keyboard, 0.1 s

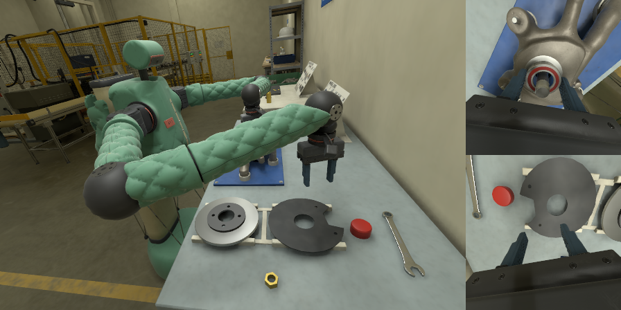R 204 370 511, 1 100 -1, -99 0 -13, 60. L 59 401 946, 1 100 0, -97 1 -25, 59. Base. Camera 535, -6 45 89, 99 12 0

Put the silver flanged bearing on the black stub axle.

L> f1 x10
